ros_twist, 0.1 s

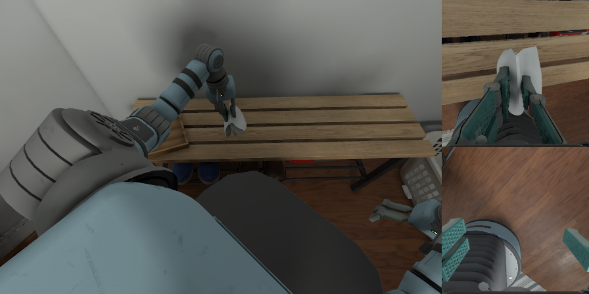R 455 -211 599, 0 0 -100, 0 -100 0, 120. L 448 362 591, 17 -19 -97, 66 -71 25, 14. Camera 83 48 1188, 36 35 -86, 69 -72 -1

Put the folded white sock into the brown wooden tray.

right_twist: {linear: {x: 0.000, y: 0.000, z: 0.000}, angular: {x: 0.00, y: 0.00, z: 0.00}}
right_gripper: {position: 0.120}
left_twist: {linear: {x: -0.102, y: 0.174, z: 0.014}, angular: {x: -0.03, y: -0.01, z: 0.26}}
left_gripper: {position: 0.010}
